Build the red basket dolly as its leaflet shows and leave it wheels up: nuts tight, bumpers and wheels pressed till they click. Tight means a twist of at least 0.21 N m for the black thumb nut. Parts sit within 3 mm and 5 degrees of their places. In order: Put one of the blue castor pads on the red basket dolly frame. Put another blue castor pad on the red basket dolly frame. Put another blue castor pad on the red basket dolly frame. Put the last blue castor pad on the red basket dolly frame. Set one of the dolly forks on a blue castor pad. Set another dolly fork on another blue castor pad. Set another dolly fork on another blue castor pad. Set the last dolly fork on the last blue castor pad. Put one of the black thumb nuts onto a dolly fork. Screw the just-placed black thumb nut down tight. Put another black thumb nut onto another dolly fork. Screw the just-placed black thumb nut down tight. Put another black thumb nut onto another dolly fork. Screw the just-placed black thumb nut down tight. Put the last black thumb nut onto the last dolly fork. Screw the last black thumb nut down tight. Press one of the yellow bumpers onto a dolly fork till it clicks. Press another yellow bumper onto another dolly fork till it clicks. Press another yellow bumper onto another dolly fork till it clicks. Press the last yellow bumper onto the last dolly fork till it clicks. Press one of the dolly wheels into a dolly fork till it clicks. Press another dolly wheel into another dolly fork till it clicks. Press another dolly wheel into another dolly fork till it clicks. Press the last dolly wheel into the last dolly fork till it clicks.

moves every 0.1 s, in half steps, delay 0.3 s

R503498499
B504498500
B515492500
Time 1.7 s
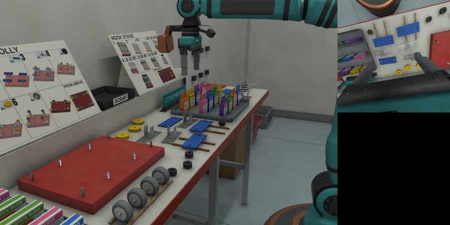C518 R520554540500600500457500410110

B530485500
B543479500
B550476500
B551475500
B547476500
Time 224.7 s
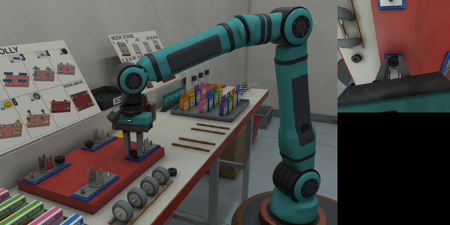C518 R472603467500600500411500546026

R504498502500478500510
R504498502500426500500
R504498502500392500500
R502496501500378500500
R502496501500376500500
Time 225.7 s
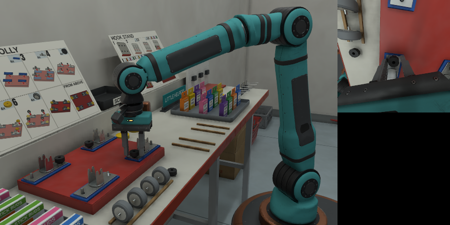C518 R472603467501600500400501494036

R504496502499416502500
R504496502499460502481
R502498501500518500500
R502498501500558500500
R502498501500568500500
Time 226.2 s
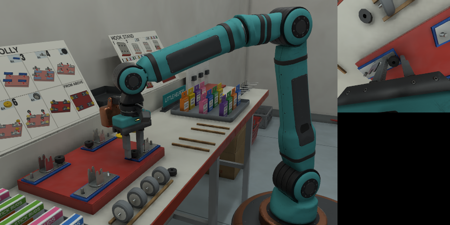C518 R472603467500600500438500422030

R502498501500554500500
R502498501500530500500
hold
hold
hold
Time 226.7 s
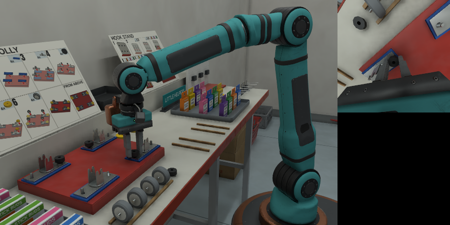C518 R472603467500600500416500446026

hold
hold
R503498499500550500500
R503498499500596500500
R502498501500632500500
R502498501500634500500
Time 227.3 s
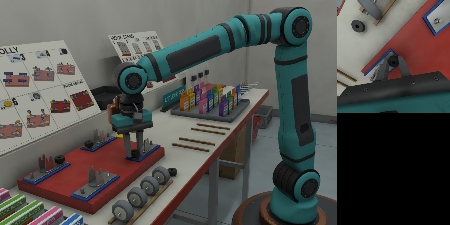C518 R472603467500600500412500453027

R502498501500606500500
R502496501500570500500
R502496501500534500500
hold
R502496501500506500500
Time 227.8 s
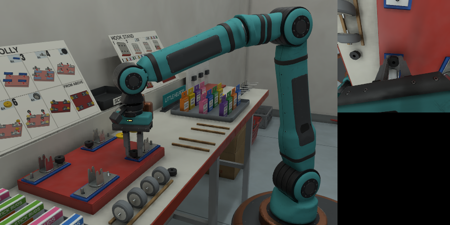C518 R472603467500600500406500534027

hold
hold
R502496501500504500515
R502496501500504500510
hold
hold
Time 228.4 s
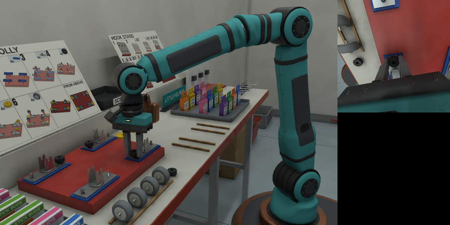C518 R472603467500600500408500539027

R504494502
R504476502500498500500
R504452502
R504422500500492500500
R512408497500486500500
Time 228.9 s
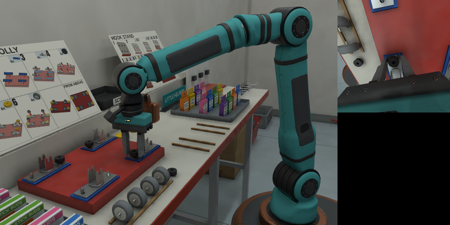C518 R472602467501600500408500540037

R540432483499478502500
R570474470500476500505
R592518460500476500500
R596542459500480500500
R595554459500482500500
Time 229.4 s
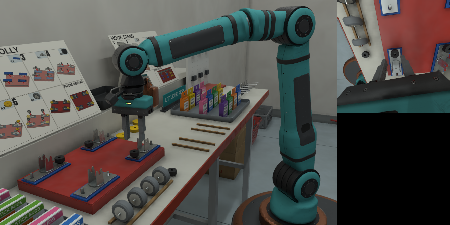C518 R475589465500600500405500531040

R590554463500482500500
R575544469500486500500
R555532478498490499500
R532516488498494499500
hold
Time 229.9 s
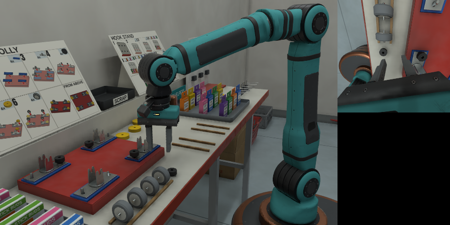C518 R495599456500600501401500516042

hold
hold
R502514501
R502530501
R502544501
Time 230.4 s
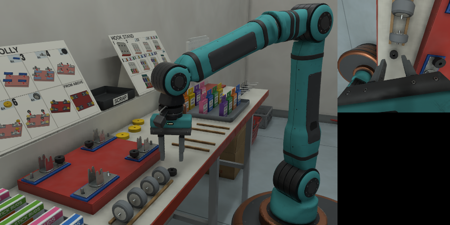C518 R500602454500600500401500513042

R502546501
R502538501
R502530501
hold
hold
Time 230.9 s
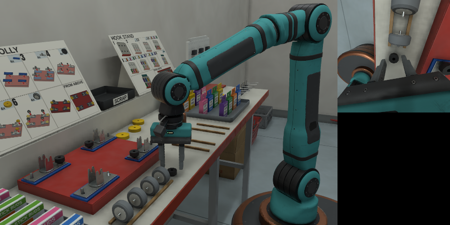C518 R500610454500600500401500513042

hold
R503498499499500502473
hold
hold
R502498501
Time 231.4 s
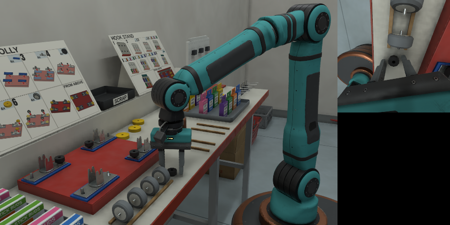C518 R500612454500600500401500513032

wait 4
R502500501
hold
hold
R502474501500496500500
R502446501500492500500
R502406501500484500500
R498386499500478500500
R470390489500472500500
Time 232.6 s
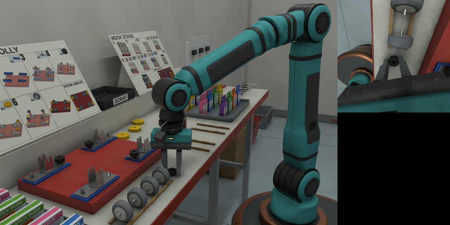C518 R500609454500600500401500511027

R438414477500468500500
R404456464500468500500
R386488456500470500500
R378508455500472500500
R374514453500472500500
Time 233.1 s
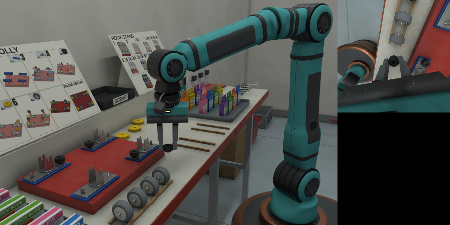C518 R494590452500600500400500493027

R378518455499472502500
R385522458499474502500
R413532468499478502500
R445538480499482502500
R477528492
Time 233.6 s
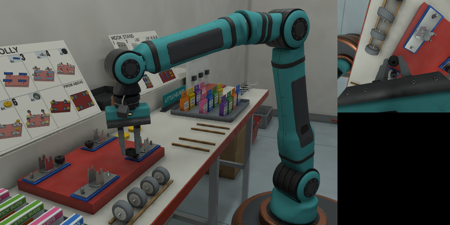C518 R464593441501600500405501470027

R495512498
hold
hold
hold
R501498503502498501500
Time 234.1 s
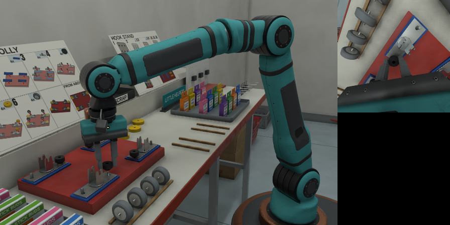C518 R457598438500600500407500462027

R501500503
R501508503
R503514503
R504516502
R504514502
hold
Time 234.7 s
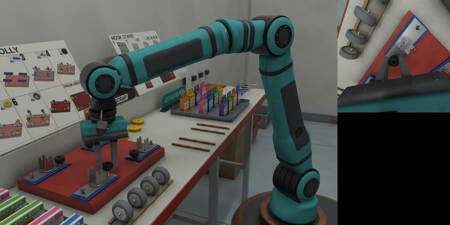C518 R457600438500600501408500461027

hold
hold
R502502501500546500500
R502502501500590500500
R502502501500626500500
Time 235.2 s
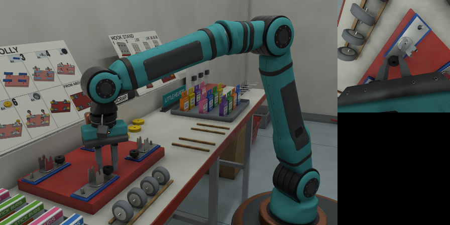C518 R457601438500600500408500462027

R502502501500634500500
R502502501500638500500
R502502501500630500500
R502502501500594500500
R502502501500542500514
